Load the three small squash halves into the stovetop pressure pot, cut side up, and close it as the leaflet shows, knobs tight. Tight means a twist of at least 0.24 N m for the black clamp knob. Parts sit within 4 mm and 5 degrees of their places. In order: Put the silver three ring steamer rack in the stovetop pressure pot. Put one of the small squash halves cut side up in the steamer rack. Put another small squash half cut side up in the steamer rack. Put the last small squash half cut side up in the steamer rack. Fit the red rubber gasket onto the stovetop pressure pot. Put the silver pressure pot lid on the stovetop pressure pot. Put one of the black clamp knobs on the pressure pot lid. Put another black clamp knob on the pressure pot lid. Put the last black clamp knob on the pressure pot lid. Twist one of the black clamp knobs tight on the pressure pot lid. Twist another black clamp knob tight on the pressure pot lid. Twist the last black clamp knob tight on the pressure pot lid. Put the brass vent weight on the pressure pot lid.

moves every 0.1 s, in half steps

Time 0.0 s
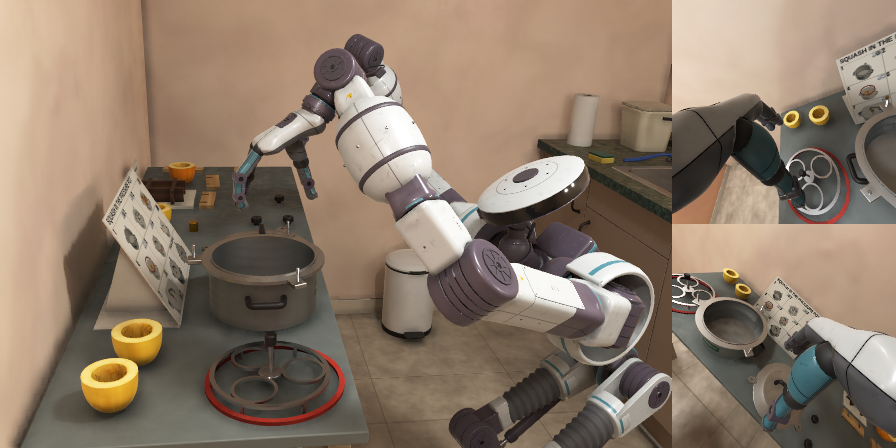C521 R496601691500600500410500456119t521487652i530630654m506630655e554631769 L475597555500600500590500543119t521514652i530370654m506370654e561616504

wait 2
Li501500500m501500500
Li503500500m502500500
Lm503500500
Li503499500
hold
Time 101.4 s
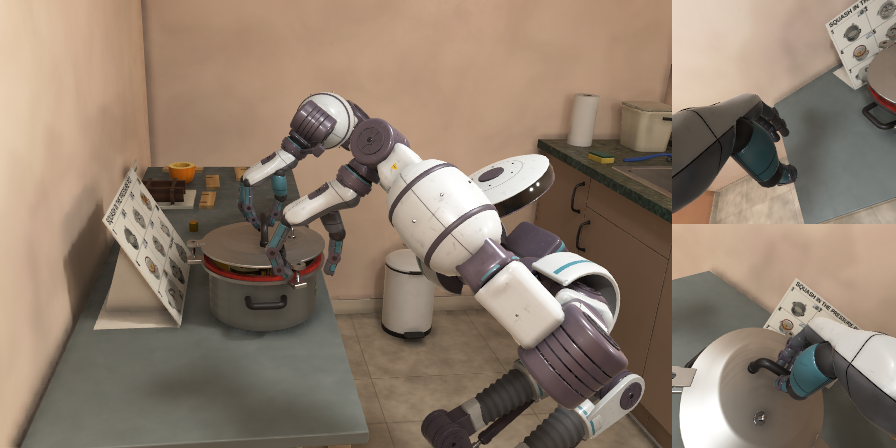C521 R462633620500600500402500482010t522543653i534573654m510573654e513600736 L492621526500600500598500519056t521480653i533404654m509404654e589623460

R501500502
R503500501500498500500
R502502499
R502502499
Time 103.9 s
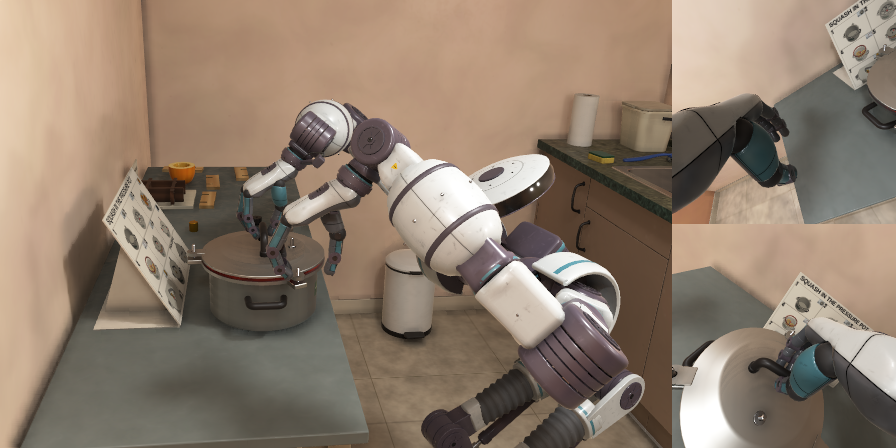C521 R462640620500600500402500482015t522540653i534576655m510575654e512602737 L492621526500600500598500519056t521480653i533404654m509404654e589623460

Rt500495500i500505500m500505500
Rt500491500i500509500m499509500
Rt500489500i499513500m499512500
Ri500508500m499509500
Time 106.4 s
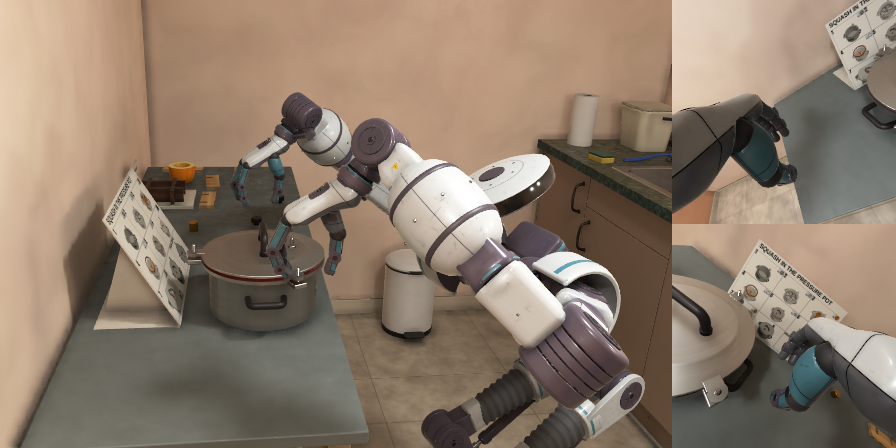C521 R453639677500600500404500471058t521519653i534597655m509598655e525648765 L492621526500600500598500519056t521480653i533404654m509404654e589623460

R487530602502496499500
R487528602503494501500
R486528600503494501500
R486528600502496499500
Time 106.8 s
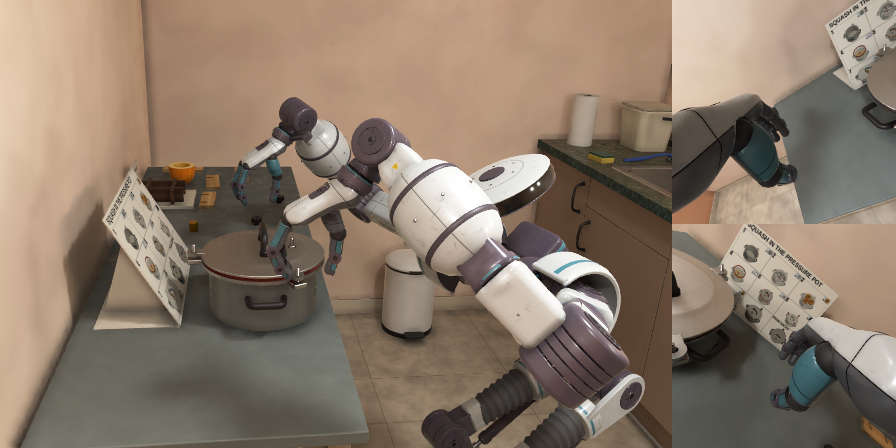C521 R450645699500600500406500467058t521519653i534597655m509598655e529668768 L492621526500600500598500519056t521480653i533404654m509404654e589623460

R486528600502496499500e520560504
R487528602502496499500
R487528602502494499500
R488528604503494501500
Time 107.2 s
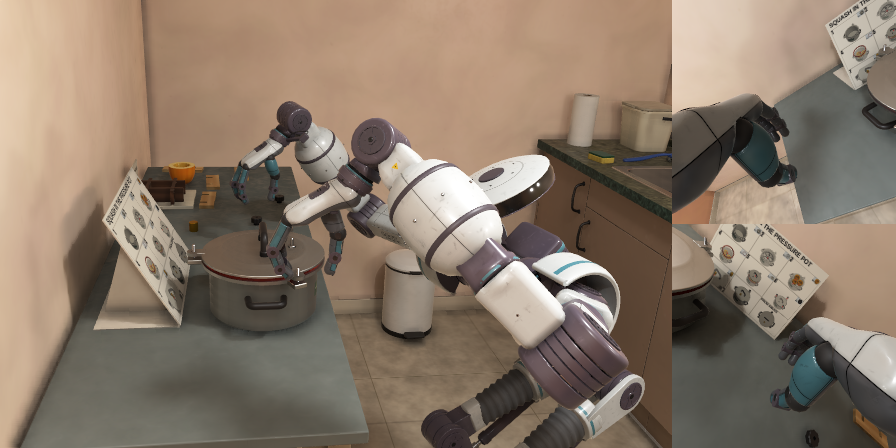C521 R447651720500600499407500463058t521519653i534597655m509598655e533681768 L492621526500600500598500519056t521480653i533404654m509404654e589623460

R488528604503496501500
R489526601502496499500
R489524603502496499500
R488526604503494501500
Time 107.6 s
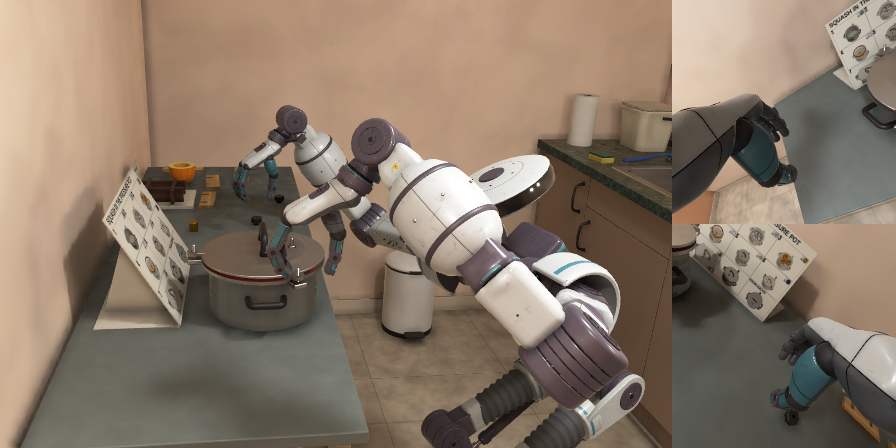C521 R444657742500600499408500460058t521519653i534597655m509598655e535689768 L492621526500600500598500519056t521480653i533404654m509404654e589623460

R488528604503494501500
R489532598
R492546584502498499500
R493560563502498499500
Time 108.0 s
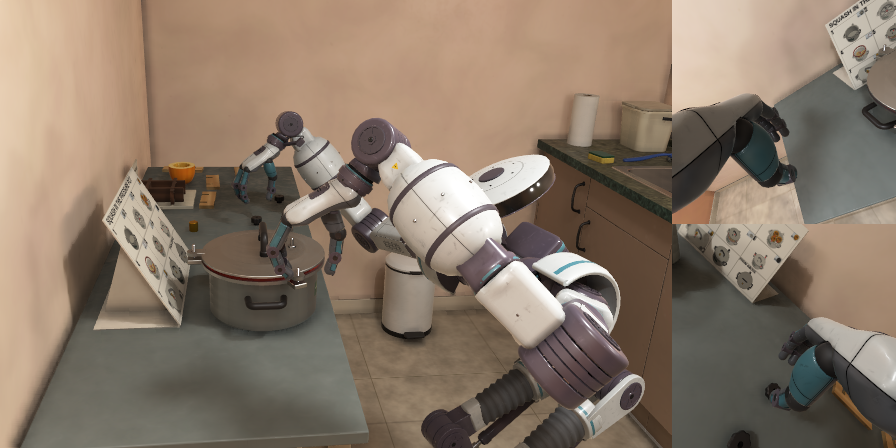C521 R442666761500600499410500457058t521519653i534597655m509598655e537693767 L492621526500600500598500519056t521480653i533404654m509404654e589623460

R495560536503498501500e519530498
R496550515
R499526503
hold
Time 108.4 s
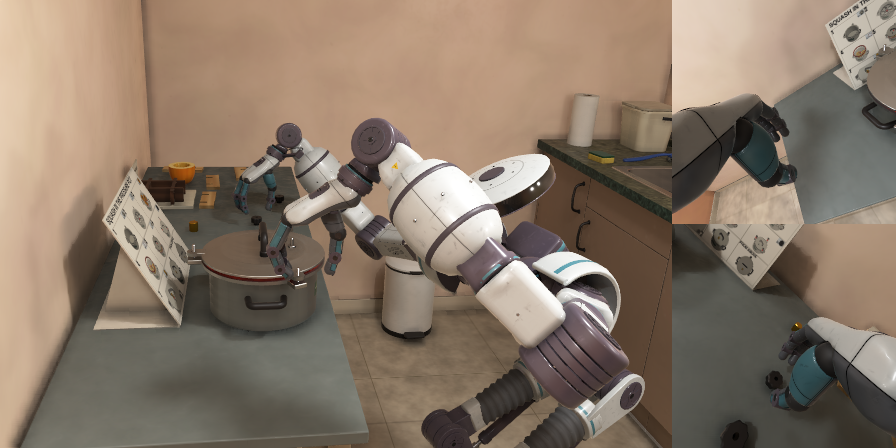C521 R441675764500600500410500457058t521519653i534597655m509598655e540699767 L492621526500600500598500519056t521480653i533404654m509404654e589623460

R500500500
R500500500
hold
hold
R499518498
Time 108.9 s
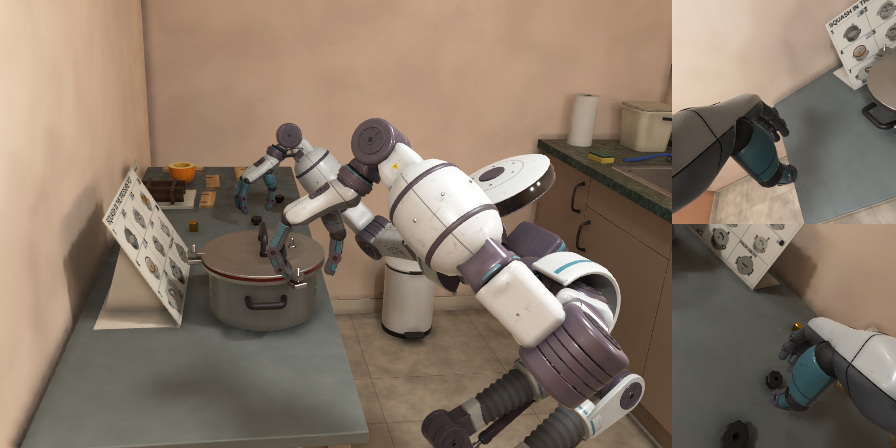C521 R441675764500600501410500457058t521519653i534597655m509598655e540699767 L492621526500600500598500519056t521480653i533404654m509404654e589623460

R499534498
R500544500
R500538500
R500524500
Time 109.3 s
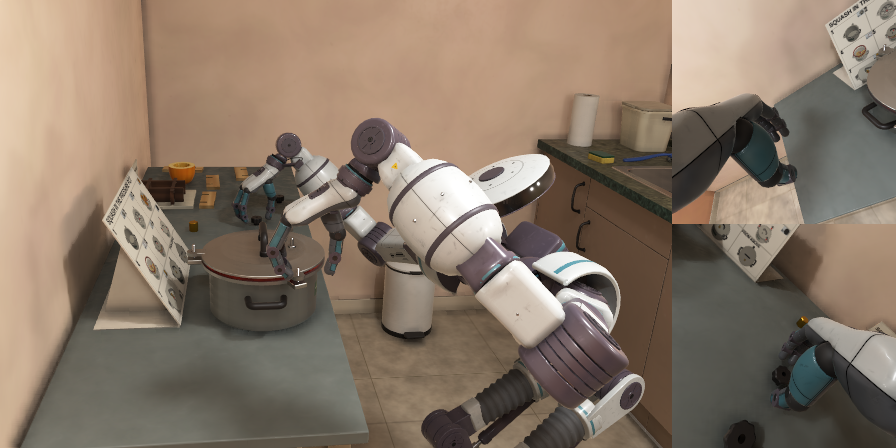C521 R441683764500600501410500457058t521519653i534597655m509598655e543704766 L492621526500600500598500519056t521480653i533404654m509404654e589623460

hold
hold
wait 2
Rt500504500i500498500m500498500
Rt500507500i500494500m500495500
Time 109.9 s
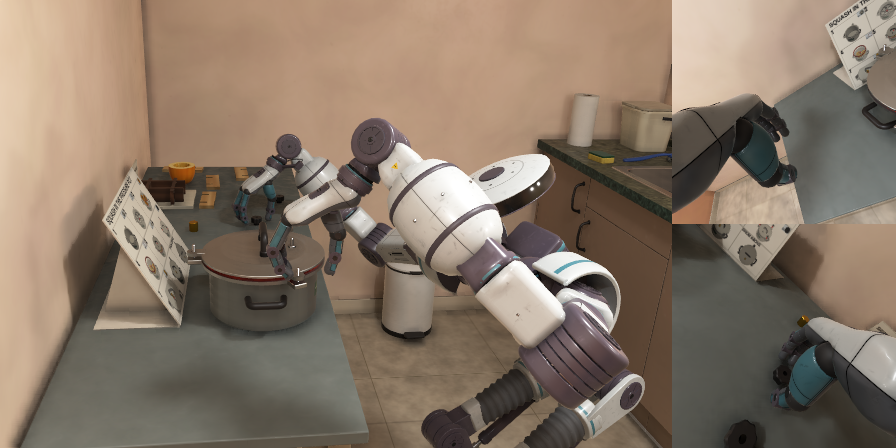C521 R441684764500600501410500457056t522520653i534596655m509597655e543705765 L492621526500600500598500519056t521480653i533404654m509404654e589623460

Rt500510500i500491500m500491500
Rt500511500i500489500m500489500
Rt500510500i500489500m500489500
Rt500510500i500489500m500489500
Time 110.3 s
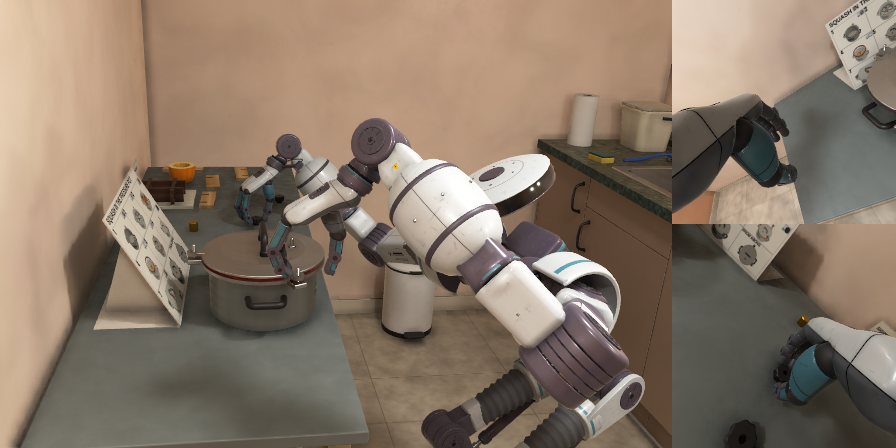C521 R441684764500600501410500457031t522533653i534583655m509584655e543705765 L492621526500600500598500519056t521480653i533404654m509404654e589623460

Rt500510500m500489500
Rt500499500i499498500m500499500
Rt501508497i499496498m499497497
Rt502517494i498492497m499493496
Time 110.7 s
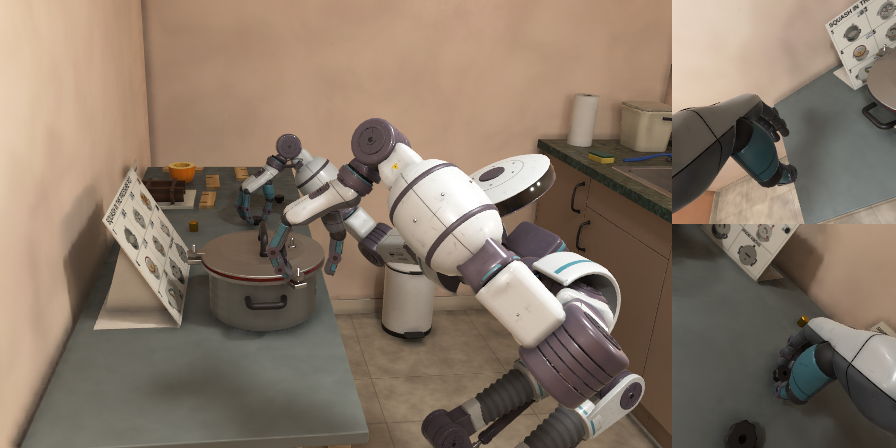C521 R441684764500600501410500457028t521533653i534581655m509581654e543705765 L492621526500600500598500519056t521480653i533404654m509404654e589623460

Rt502524492i498489496m499490495
Rm499491497
R500496500t502522494i498488497m499489497
R500476500
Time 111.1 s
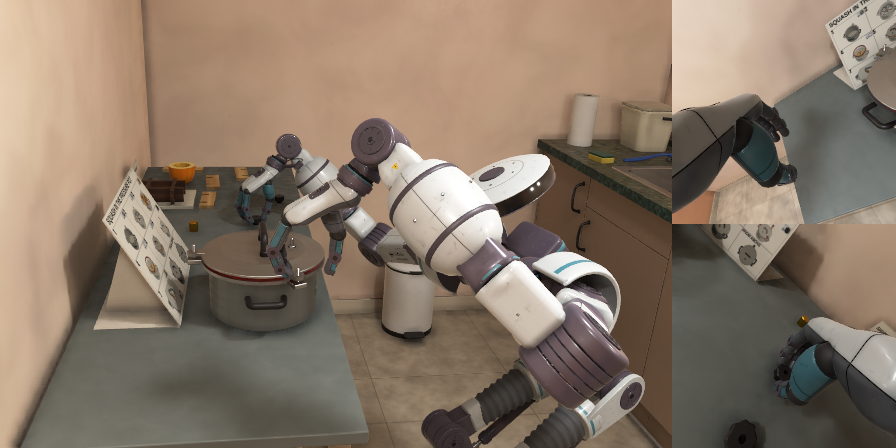C521 R441683764500600500410500457026t521535653i533581655m508581654e543705765 L492621526500600500598500519056t521480653i533404654m509404654e589623460

R500450500i499487497m500489496
R498420492500498500500
R497404479500496500500
R494412450500490500500
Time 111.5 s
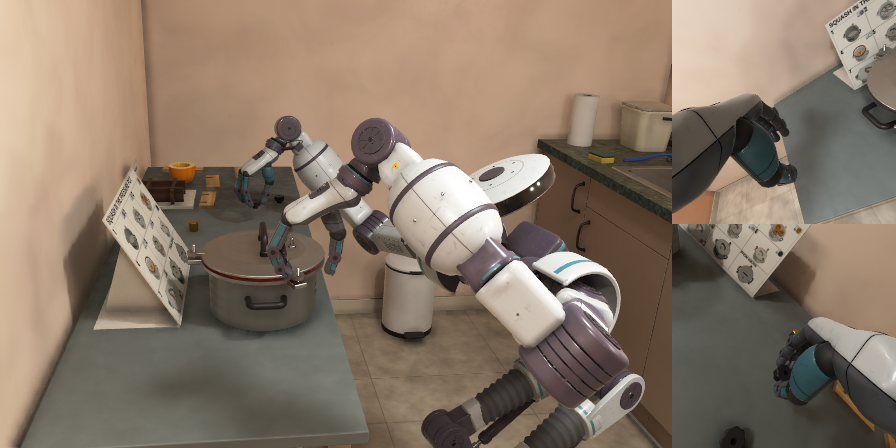C521 R440666761500600500411500455026t521534653i534580655m509581654e538695767 L492621526500600500598500519056t521480653i533404654m509404654e589623460

R490434423500484500500
R485456403500480500500
R484470392499480498500
R484478388499478498500
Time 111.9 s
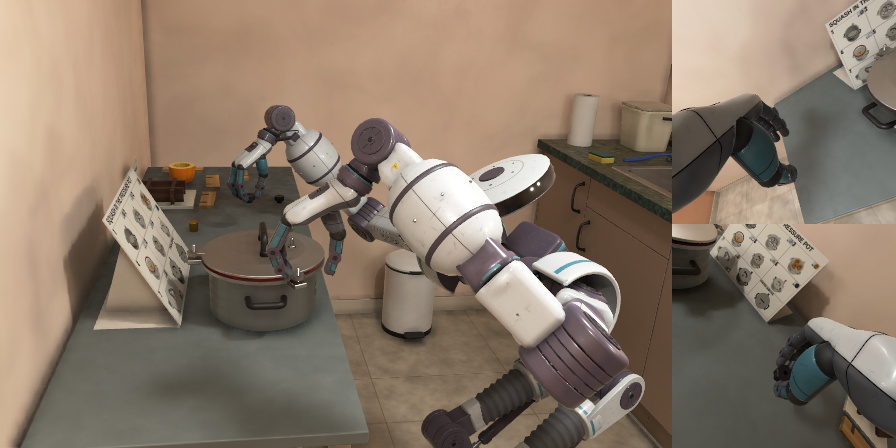C521 R438657740501600501418501443026t521534653i534580655m509581654e533684768 L492621526500600500598500519056t521480653i533404654m509404654e589623460

R482478389498478501500
R483480391498478501500
R484482392498478501500
R484480392498478501500
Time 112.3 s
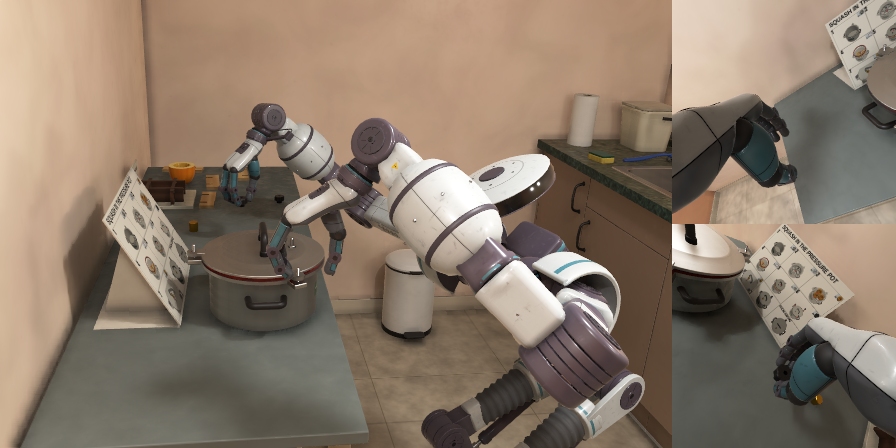C521 R435653717500600502428502430026t521534653i534580655m509581654e530673768 L492621526500600500598500519056t521480653i533404654m509404654e589623460

R484478392496478502500
R484474392496478500500
R484474392497478499500
R483476391498478501500
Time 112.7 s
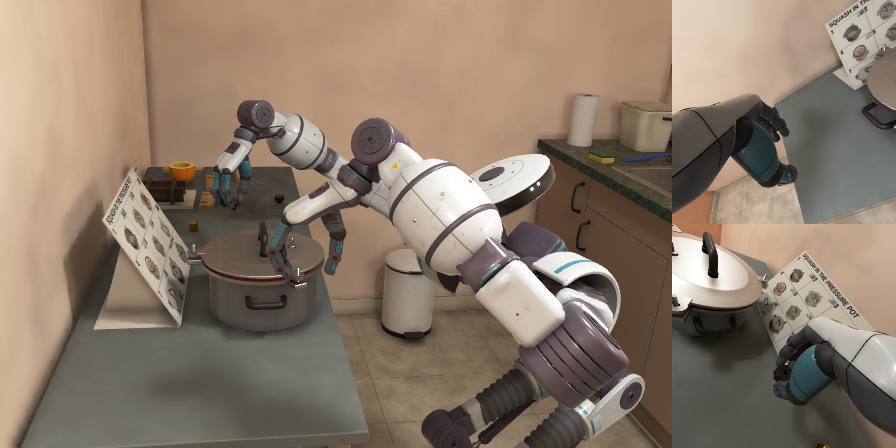C521 R433648697501600502439502421026t521534653i534580655m509581654e526655766 L492621526500600500598500519056t521480653i533404654m509404654e589623460

R481478391496478502500e473416475
R481478391496478502500
R481476391498478501500
R484476392498478501500
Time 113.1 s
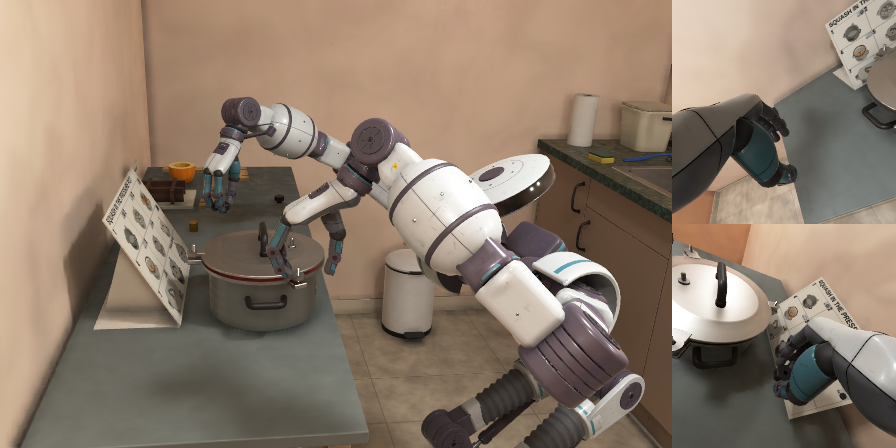C521 R429642671500600502454502411026t521534653i534580655m509581654e519635759 L492621526500600500598500519056t521480653i533404654m509404654e589623460

R486476392498478501500
R484478392496478502500
R483478391496478502500
R483478391497480499500
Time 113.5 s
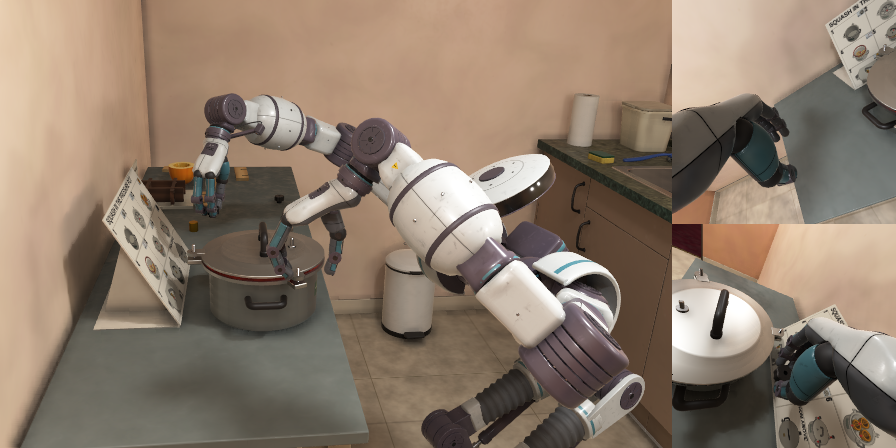C521 R426637649500600501469501405026t521534653i534580655m509581654e511619747 L492621526500600500598500519056t521480653i533404654m509404654e589623460

R485476390497478499500
R482478389498478501500
R480484390498478501500
R482496393498480501500
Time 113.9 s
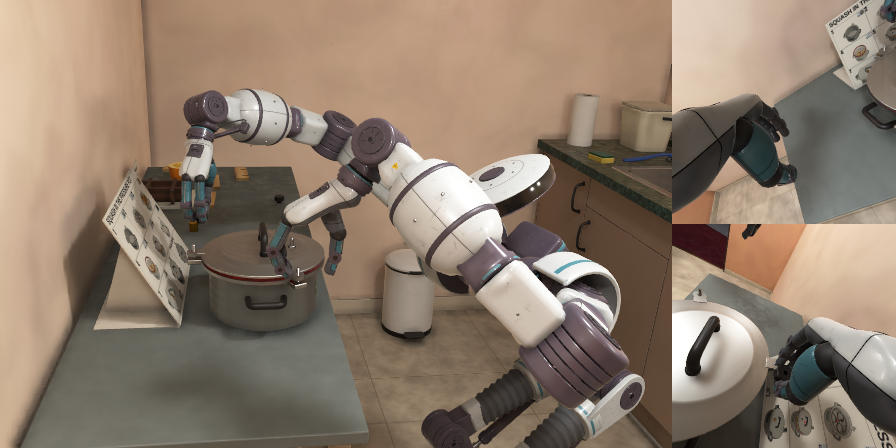C521 R423633625501600501485501401026t521534653i534580655m509581654e501607729 L492621526500600500598500519056t521480653i533404654m509404654e589623460

R485512405498482501500
R490530438498488501500
R495538471498494501500
R500528496
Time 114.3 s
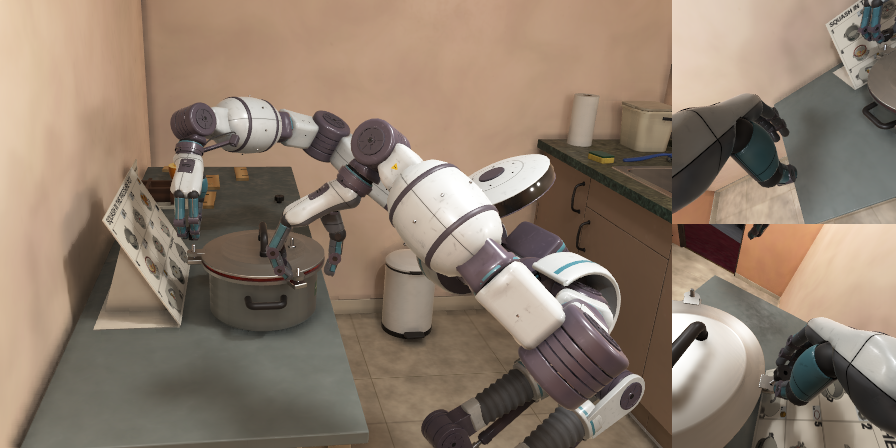C521 R422639613500600501493501400026t521534653i534580655m509581654e495605719 L492621526500600500598500519056t521480653i533404654m509404654e589623460

hold
hold
hold
hold
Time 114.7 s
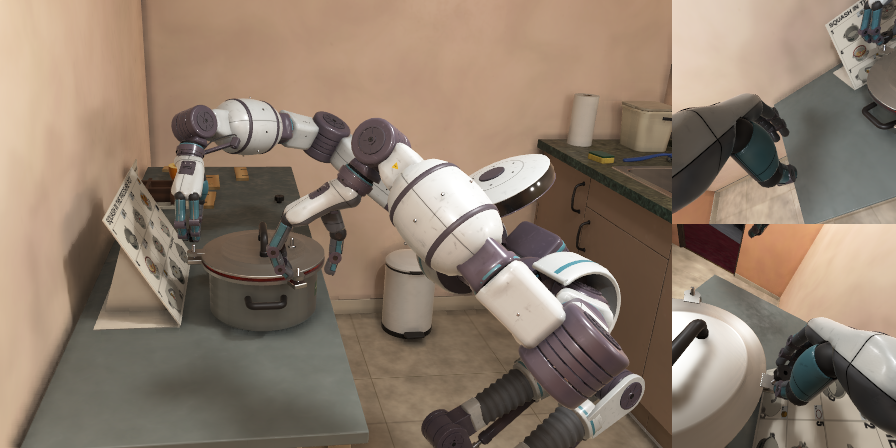C521 R422639614500600500493500400026t521534653i534580655m509581654e495606720 L492621526500600500598500519056t521480653i533404654m509404654e589623460

hold
hold
R500502500
R500506500
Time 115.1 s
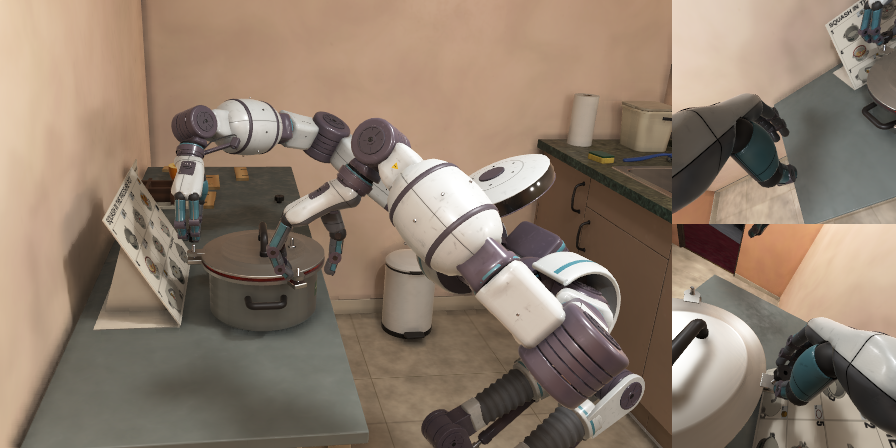C521 R422639614500600500493500400026t521534653i534580655m509581654e495606720 L492621526500600500598500519056t521480653i533404654m509404654e589623460

R500510500
R498510501
R498510501
R500510500
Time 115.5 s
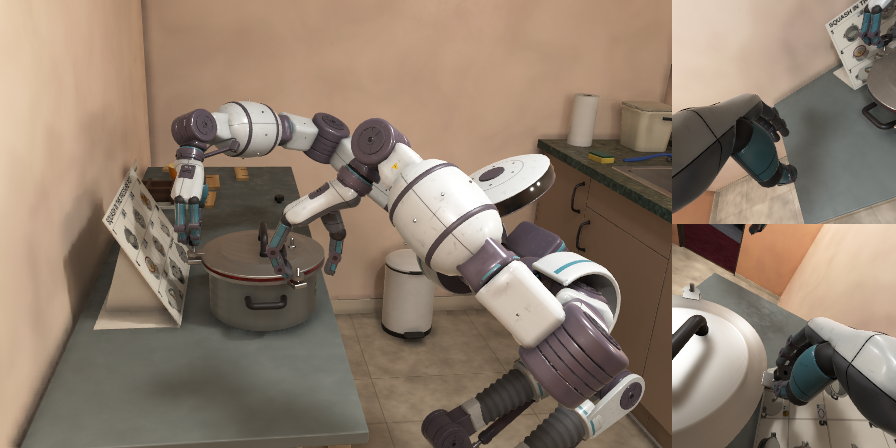C521 R422641614500600500493500400026t521534653i534580655m509581654e495607720 L492621526500600500598500519056t521480653i533404654m509404654e589623460

R500510500
R500512500
R500512500
R500510500
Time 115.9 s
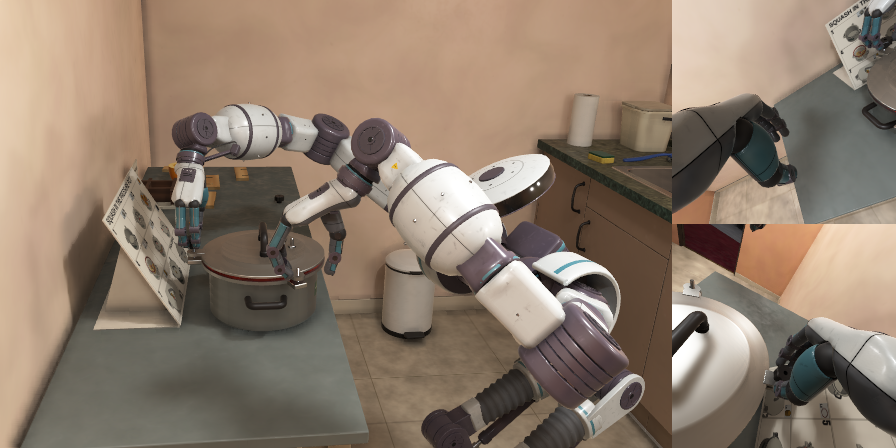C521 R422644614500600500492500400026t521534653i534580655m509581654e495608721 L492621526500600500598500519056t521480653i533404654m509404654e589623460

R499510498
R500510500
R500510500
R499500498
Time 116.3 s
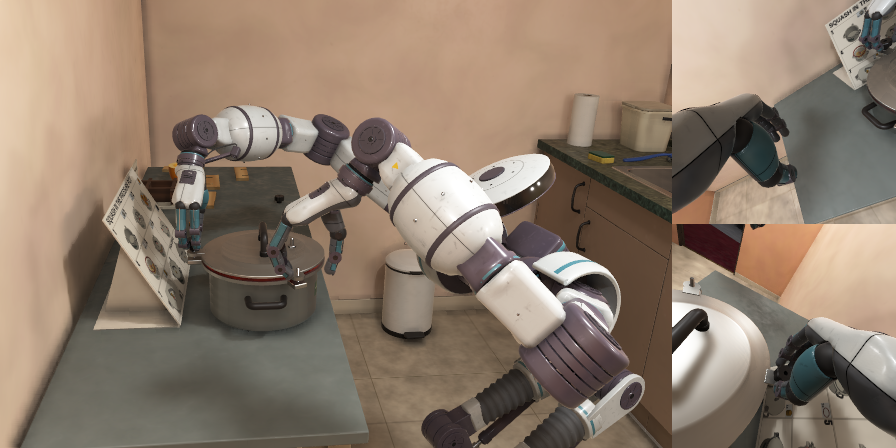C521 R422645614500600500492500400026t521534653i534579655m509580654e495608722 L492621526500600500598500519056t521480653i533404654m509404654e589623460

hold
Rm500491497
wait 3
R499502498t501513497i498494498m500495498
Rt500501500i500499500m500499500
Rt500499500i500501500m500501500
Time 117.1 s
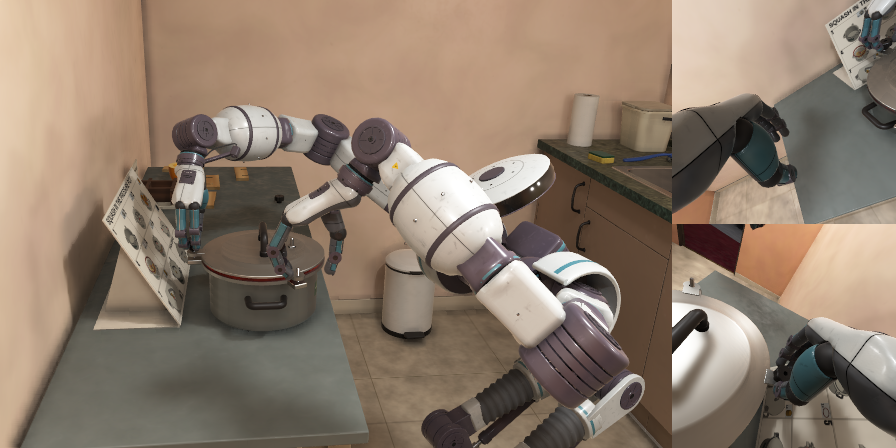C521 R422645614500600500492500400027t521533653i534580655m509580654e495608721 L492621526500600500598500519056t521480653i533404654m509404654e589623460

hold
R500500500t500500499i500501500m500502500
R500498500i500502500
Rt500497500i500505500m500505500
Rt500493500i500510500m500508500
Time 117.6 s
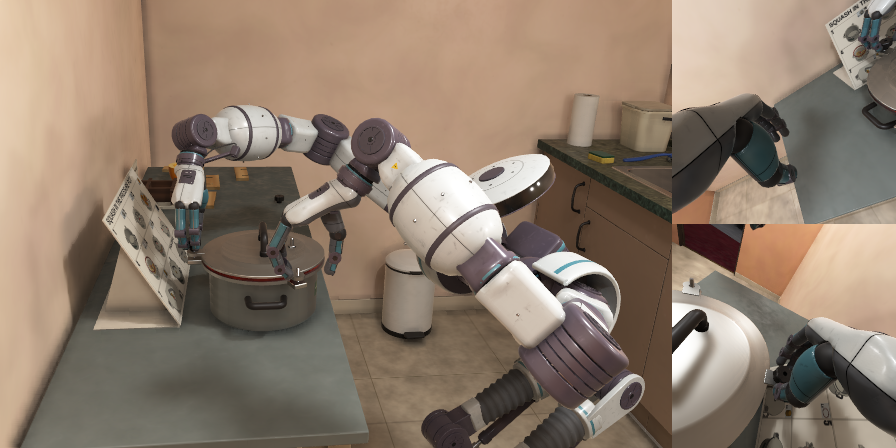C521 R422645614500600500493500400032t521530653i534582655m509583654e495608721 L492621526500600500598500519056t521480653i533404654m509404654e589623460

Rt500492500
Rt500496500i499505500
R500496500t500501500
R501476502t500502500
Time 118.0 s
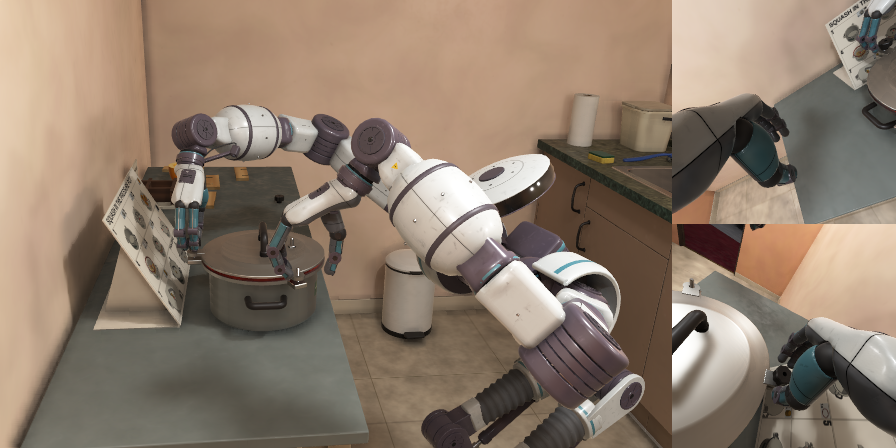C521 R422644614500600500493500400045t521525653i534591655m509590654e495608721 L492621526500600500598500519056t521480653i533404654m509404654e589623460

R502456508t500500501i500501500m500502500
R508448536500506500500t500495500i500505500m500505500
R514458571500512500500t500494500i500507500m500507500
R518480598500516500500t500495500
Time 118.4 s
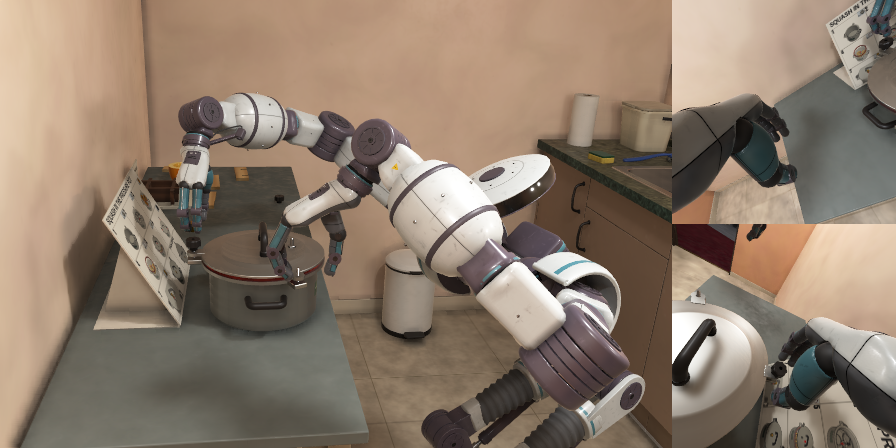C521 R424635624500600500487500401055t521521653i534596655m509596655e499606725 L492621526500600500598500519056t521480653i533404654m509404654e589623460

R518500607500518500500
R518514607502518499500
R516516603502518499500
R518516602502518499500
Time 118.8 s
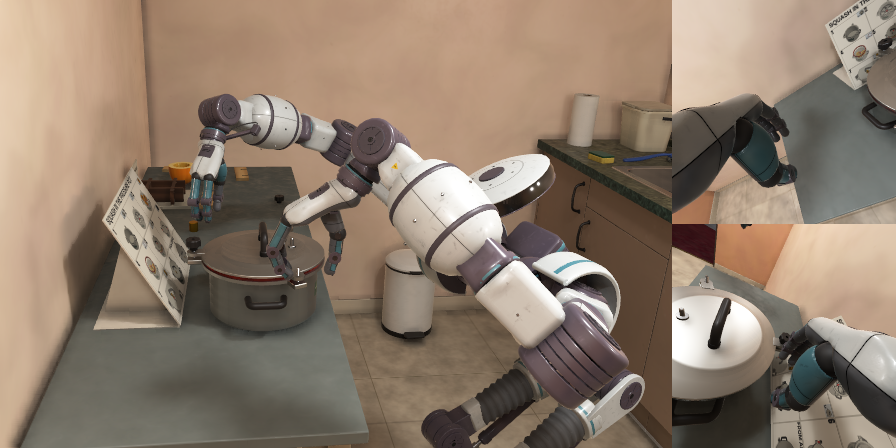C521 R427637646500600500474500404058t521519653i534597655m509597655e508615742 L492621526500600500598500519056t521480653i533404654m509404654e589623460

R519514604500518500500
R520514606500516500500
R520512606502516499500
R519512604502518499500
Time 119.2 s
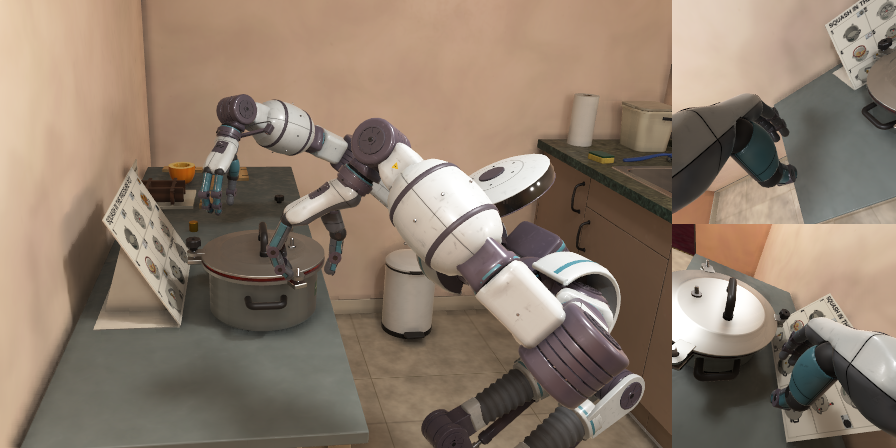C521 R431640669499600500461499408058t521519653i534597655m509597655e517629756 L492621526500600500598500519056t521480653i533404654m509404654e589623460

R516514603502518499500
R517516605502518499500
R516518608502518499500
R519518609502518499500
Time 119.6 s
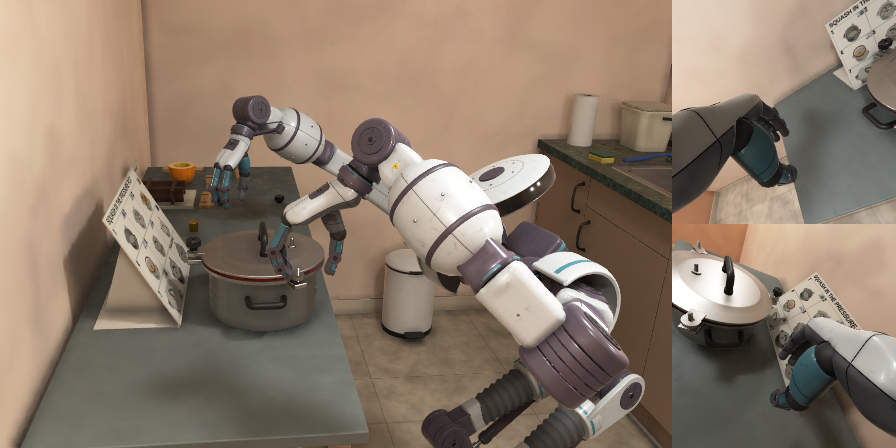C521 R433643688499600499451499413058t521519653i534597655m509597655e524647764 L492621526500600500598500519056t521480653i533404654m509404654e589623460

R518518607503518496500
R520516606504516498500
R522516605502516499500
R522516605502518499500
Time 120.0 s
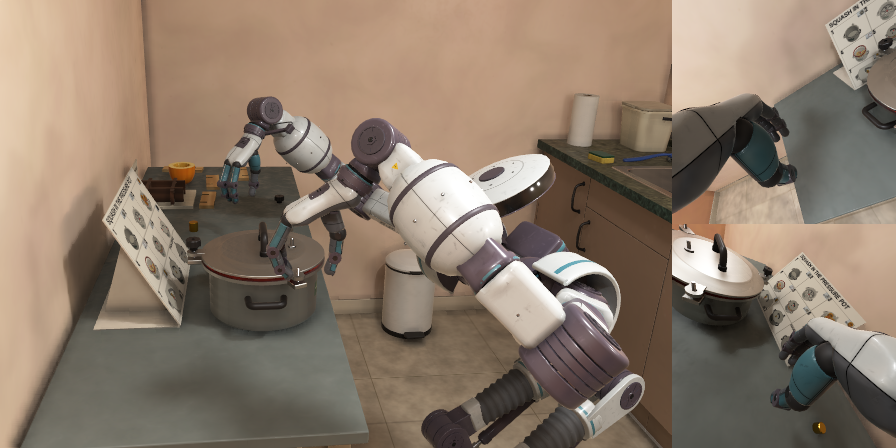C521 R437647711499600499440499420058t521519653i534597655m509597655e528665768 L492621526500600500598500519056t521480653i533404654m509404654e589623460

R519518604504518498500
R517516605504518498500e517548503
R518514607502518499500
R518510607502518499500
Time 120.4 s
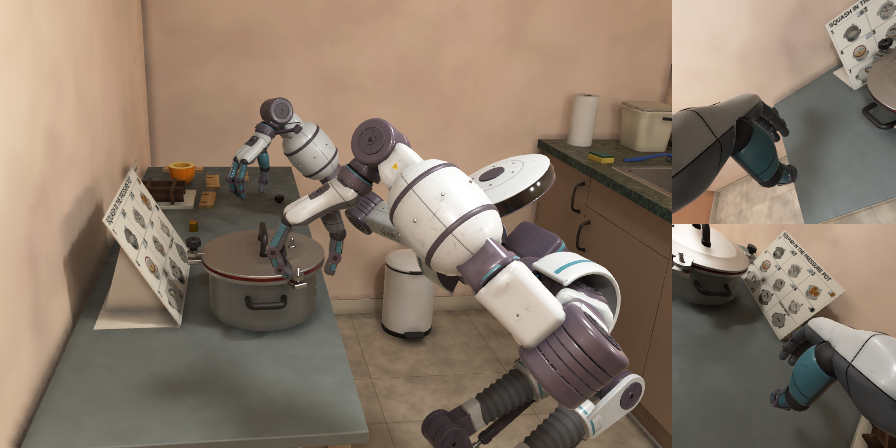C521 R440651733500600499430499429058t521519653i534597655m509597655e531678768 L492621526500600500598500519056t521480653i533404654m509404654e589623460

R518510607504518498500
R518510607504518498500
R517512609504518500500
R517512609503518501500
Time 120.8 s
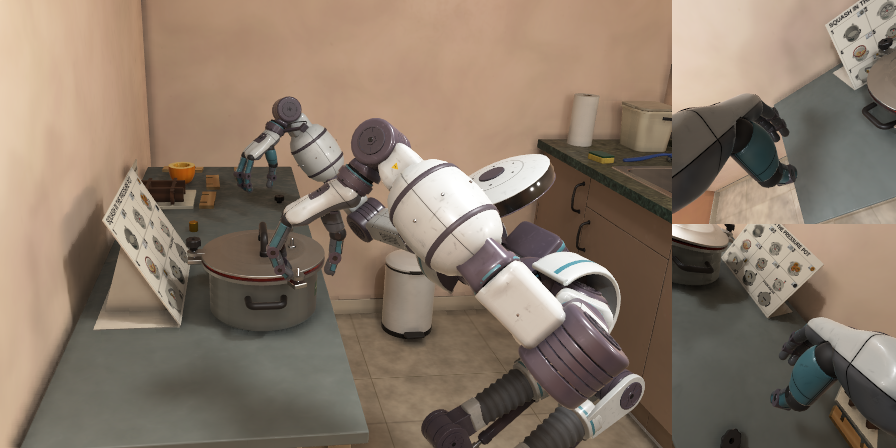C521 R444654758500600499420499440058t521519653i534597655m509597655e533684768 L492621526500600500598500519056t521480653i533404654m509404654e589623460

R520514610502518499500e517504507
R522514609504518498500e523496511
R521514608504518498500e520496508
R521512608503518501500
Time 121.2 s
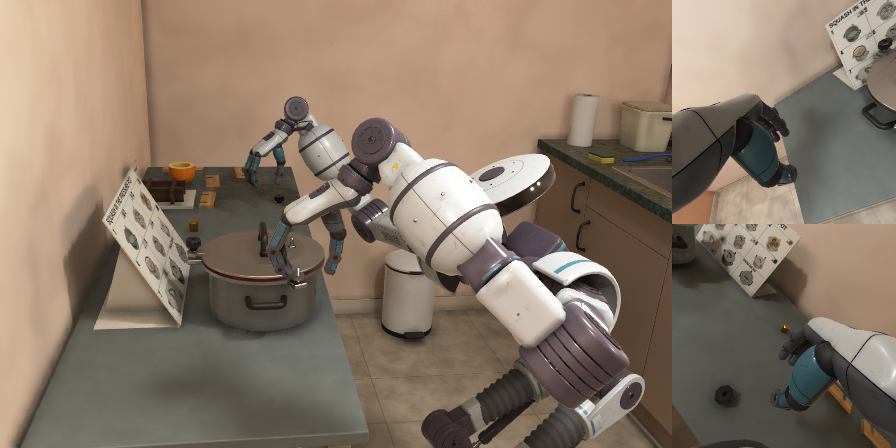C521 R448657781500600499413500451058t521519653i534597655m509597655e536685769 L492621526500600500598500519056t521480653i533404654m509404654e589623460

R519514609503516501500
R518514607504516500500
R517514605504518500500
R520514606504518500500
